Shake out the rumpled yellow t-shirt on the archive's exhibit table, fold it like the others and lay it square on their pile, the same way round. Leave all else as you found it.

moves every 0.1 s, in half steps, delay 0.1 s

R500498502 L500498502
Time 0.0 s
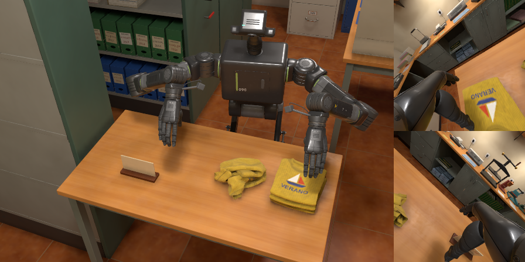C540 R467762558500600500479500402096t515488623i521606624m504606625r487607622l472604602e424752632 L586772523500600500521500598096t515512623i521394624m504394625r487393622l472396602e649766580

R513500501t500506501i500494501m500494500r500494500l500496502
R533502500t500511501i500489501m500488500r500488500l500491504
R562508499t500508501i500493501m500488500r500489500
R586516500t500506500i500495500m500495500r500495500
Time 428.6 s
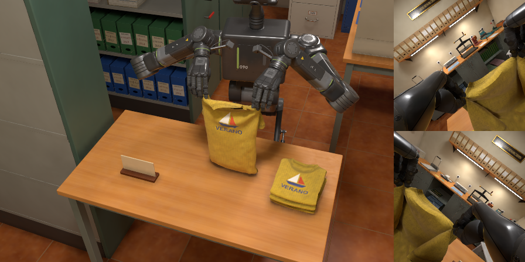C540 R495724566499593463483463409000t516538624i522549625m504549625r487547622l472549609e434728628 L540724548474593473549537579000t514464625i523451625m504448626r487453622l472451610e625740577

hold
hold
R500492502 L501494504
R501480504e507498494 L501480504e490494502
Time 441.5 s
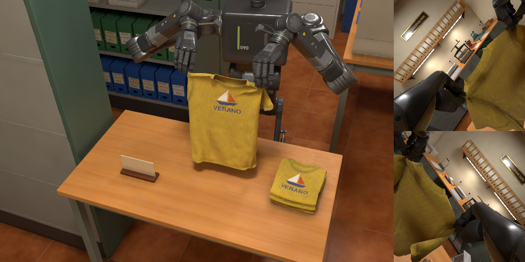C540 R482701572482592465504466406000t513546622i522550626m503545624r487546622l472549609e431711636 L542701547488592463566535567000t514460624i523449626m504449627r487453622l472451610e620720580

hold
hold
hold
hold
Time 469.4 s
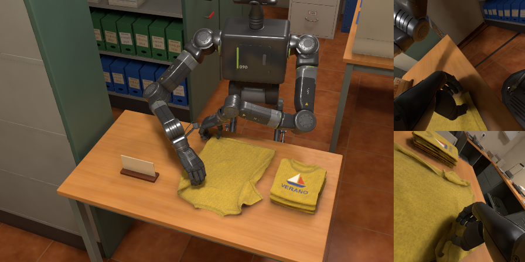C540 R484811547499600500566500425031t515523624i521570625m504570625r488570621l473572609e441771636 L502813613503600498592496461033t515477624i521429625m504429625r487428621l472427609e596784595

R502502501 L502504501
R502502501 L502506501
R502502501 L502506501
R502502501 L502506501
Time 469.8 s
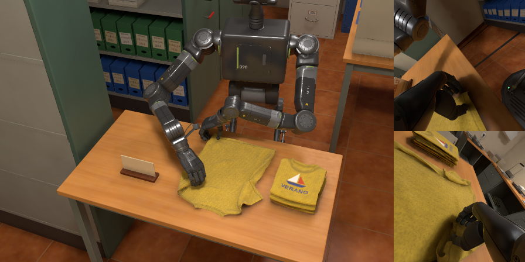C540 R483812547499600500566500425031t515523624i521570625m504570625r488570621l473572609e441772637 L502814613503600498592496461033t515477624i521430625m504429625r487428621l472427609e596784595

R502496501 L502498501i500499501
hold
hold
Lt501500500
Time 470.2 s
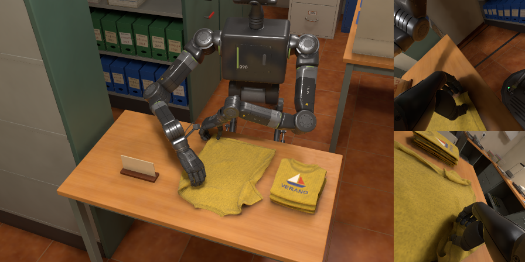C540 R484813547499600500566500425031t515523624i521570625m504570625r488570621l473572609e441772637 L502814613503600498592496461033t515477624i521430625m504429625r487428622l472427609e596784595

hold
Li500498500
hold
L502502501
hold
Lt499500500
R502498500 L502502500
hold
Li500498501
hold
Li500497501
L502504501
Lt501500500
Lt500497500i500502500m500502500r500503500l500503500
L504502499t500495500i500505500m500505500r500505500l500505500
L506502499i500506500l500505500
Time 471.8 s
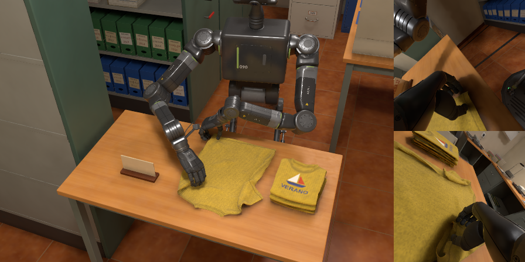C540 R484812547499600500566500425031t515523624i521570625m504570625r488570621l473572609e441772636 L501814613503600499592497461031t515476624i521430626m504430625r487430621l472429609e596784595

Lt500495500i500506500m500505500r500505500l500505500
L508502498t500496500i500507499m500505500r500505500l500505500
L508502498t500496500i500507499m500505500r500505500l500505500
L508502500t500496500i500506500m500505500r500505500l500505500
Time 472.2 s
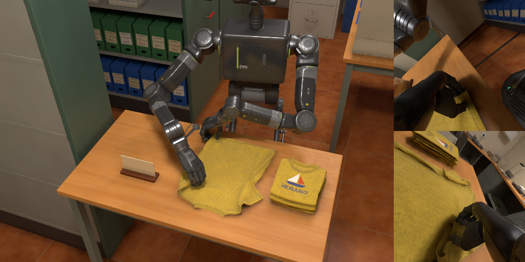C540 R483812547499600500566500425031t515523624i521570625m504570625r488570621l473572609e441772636 L502814613503600499592497461019t515471624i521437625m504437625r487436622l472435609e597784595

L508502500t500496500i500504500m500505500r500505500l500504500
Lt500496500i500505500m500505500r500505500l500505500
L506504499t500495500i500506500m500505500r500505500l500504500
L506504499t500495500i500505500m500505500r500505500l500505500
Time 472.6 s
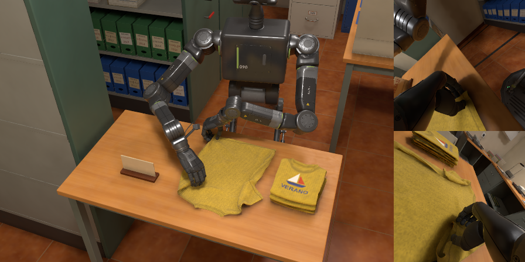C540 R484812547499600500566500425031t515523624i521570625m504570625r488570621l473572609e441772636 L503814613503600498592496461009t515467624i521443626m504443625r487442622l472441609e597784595

L508504498t500495500i500506500m500505500r500505500l500505500
Lt500494500i500506499m500505500r500505500l500505500
L506502499t500494500i500507499m500505500r500506500l501505500
Lt500498499i500507498m500506499r500506500l501505500
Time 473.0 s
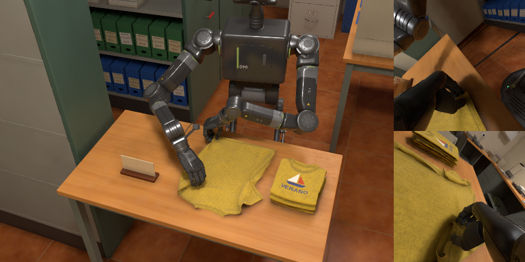C540 R484812547499600500566500425031t515523624i521570625m504570625r488570621l473572609e441772636 L504814612503600498592496461002t515464625i521447626m504447626r487447622l472446609e598784595

Lt501487496i499509497m500504498
L504504501t503469487i497517493m501509495
R502496501 L504504501t506455476i496524488m501512493
Lt507453471i495526486m501513492
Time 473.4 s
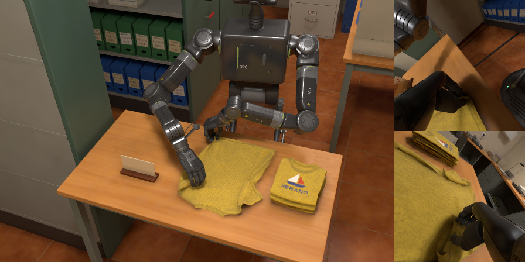C540 R483812547499600500566500425031t515523624i521570625m504570625r488570621l473572609e441772636 L504814612503600498592496461000t515463625i523450626m504450626r487453622l473451609e598784595

Lt507454472i493523487
Li495525486m501514492
hold
hold
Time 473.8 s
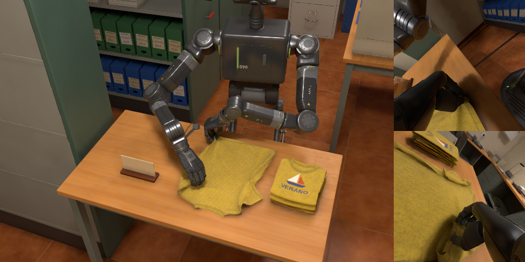C540 R484812547499600500566500425031t515523624i521570625m504570625r488570621l473572609e441772636 L504814612503600498592496461000t513460624i522450626m502449626r487453622l473451609e598784595

R500502502t500504500i500498500m500498500r500497500l500498500 Li496527485m504515492
R500504502t500506500i500496500m500495500r500495500l500496500
R501502504i500496500l500495500
R501500504t499505500i500495500m500495500r500495500l500495500
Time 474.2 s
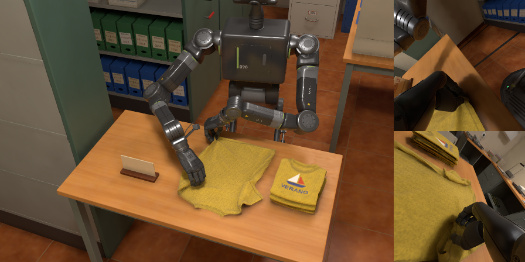C540 R483813547499600500566500425026t516526624i521568625m504568625r488568622l473571609e441772637 L504814612503600498592496461000t513459624i522450626m502449626r487453622l473451609e598784595

R501498504t500504500i500495500m500495500r500495500l500495500
R499498502t500504500i500495500m500495500r500495500l500495500
R499498502t500505500i500495500m500495500r500495500l500495500
R499498504t500505500i500495500m500495500r500495500l500495500
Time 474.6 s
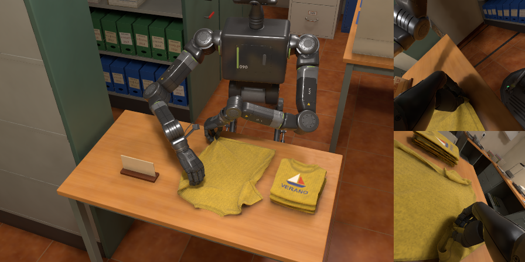C540 R483813548499600500566500425014t515532625i521561625m504561625r488561622l473563609e441772637 L504814612503600498592496461000t513459624i522450626m502449626r487453622l473451609e598784595

Rt500505500i500495500m500495500r500495500l500494500
R501498504t500505500i500495500m500495500r500495500l500494500
Rt500505500i500495500m500495500r500495500l500494500
R499498504t500506500i500494500m500495500r500495500l500494500
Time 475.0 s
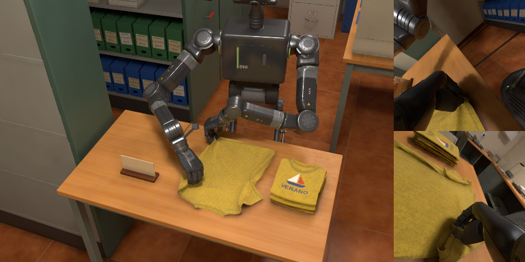C540 R483813548499600500566500425004t515537625i521556626m504555625r487556622l472557610e441772638 L504814612503600498592496461000t513459624i522450626m502449626r487453622l473451609e598784595

Rt500507500i500494500m500495500r500495500l500494500
R500498502t500509499i500492498m500494499r500495500
Rt500513496i499491497m500496498r500496500
Rt503532487i498483493m501491495
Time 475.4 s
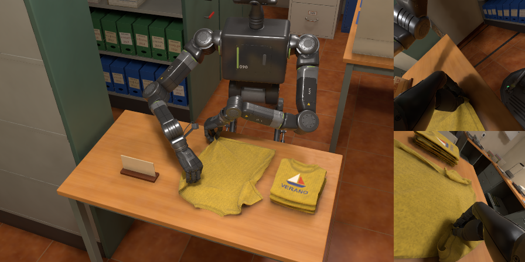C540 R482813549499600500566500425000t515537627i521553626m504552627r487550622l472550610e440772638 L504814612503600498592496461000t513459624i522450626m502449626r487453622l473451609e598784595

Rt506546474i497475488m501486492
Rt507551469i498472485m501484491
hold
Rm497484491
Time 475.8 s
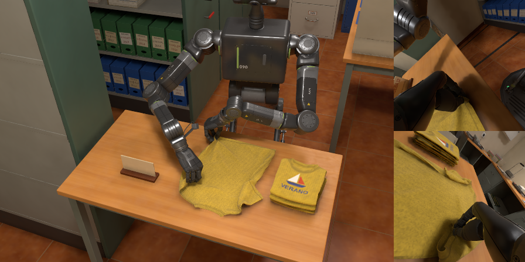C540 R482813549499600500566500425000t516538626i521552626m508552627r487547622l472550610e440772638 L504814612503600498592496461000t513459624i522450626m502449626r487453622l473451609e598784595

Rt506549470
Ri496472485
hold
hold
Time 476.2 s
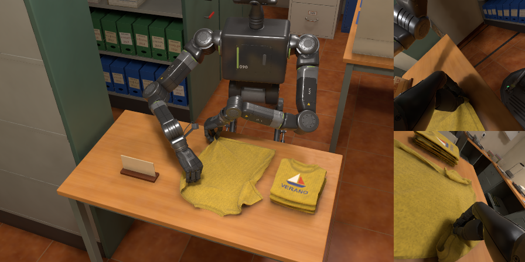C540 R482813549499600500566500425000t516541625i522553626m504549625r487547622l472549610e440772638 L504814612503600498592496461000t513459624i522450626m502449626r487453622l473451609e598784595

hold
R502500500
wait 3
R504492501 L502498500
R506486499 L504490499
R507476496 L504480499
R511470495 L508472498t509456473
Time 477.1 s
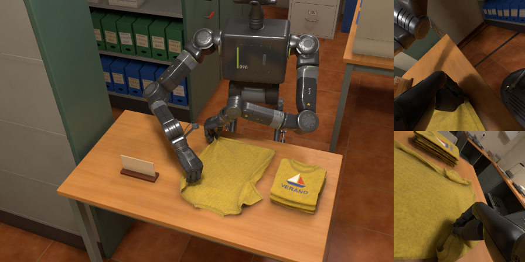C540 R483812548499600500566500425000t516541625i522553626m504549625r487547622l472549610e441771637 L504813612503600498592496461000t512459624i522450626m502449626r487453622l473451609e598783594

R515464492500500498500 L510470500500500500500
R516464490501502498500 L512472499
R518468488502508500500 L514476497499500496500
R519470485500514500500 L515480494499500494500
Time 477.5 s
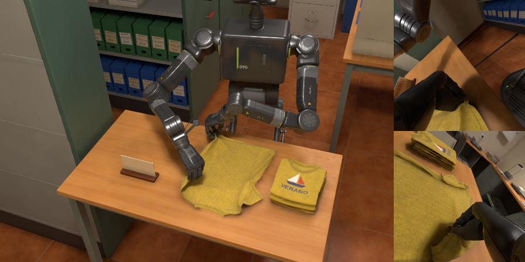C540 R485806546500600500566500425000t516541625i522553626m504549625r487547622l472549610e442769634 L506808612504600498592496461000t512458624i522450626m502448626r487453622l473451609e599781593

R521474485500518500500 L517484494496500493500
R520476483500518500500 L519488495496500493500
R517482486500514500500 L517490496499500494500
R514486488498510500500m501488493 L514494497499500496500
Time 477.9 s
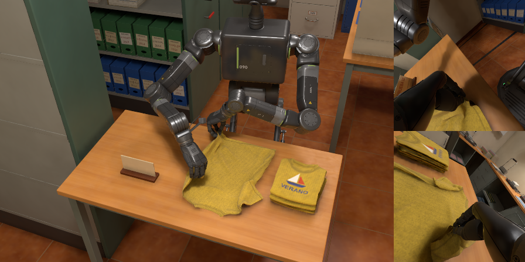C540 R489801543501600500557500418000t516541625i522553626m504549625r487547622l472549610e444768631 L509805610508600496592491461000t512458624i522450626m502448626r487453622l473451609e599779591

R507494494 L508496498
hold
R502498501
hold
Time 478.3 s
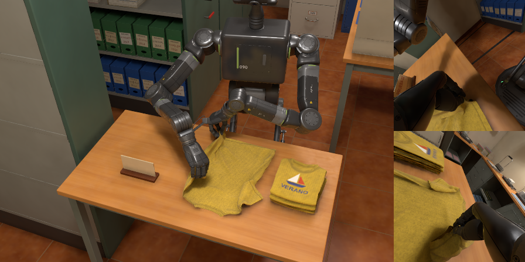C540 R490800542500600500554500416000t516541625i522553626m504548625r487547622l472549610e444768630 L510805610510599496591490461000t512458624i522450626m502448626r487453622l473451609e599779591

hold
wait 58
R505498497500504500500 L506498501501500504500
R511498493500506500500 L510498498502500508500
R518498488500512500500 L517498494505500513500
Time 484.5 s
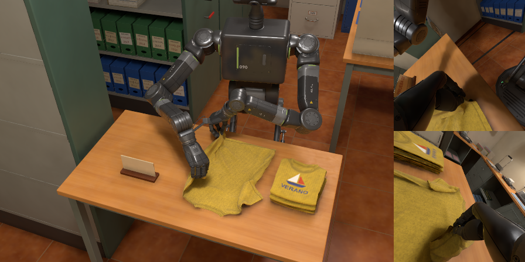C540 R490800541501600500552500415000t516541625i522553626m504548625r487547622l472549610e445768630 L511805610507600497592492461000t512458624i522450626m502448626r487453622l473451609e601779591

R522498482500516502500 L521498493508500517500
R524500480500518502500 L523500492509500520500
R524502480500520500500 L523502494509500520500
R524506482500520500500 L523502492509500520500
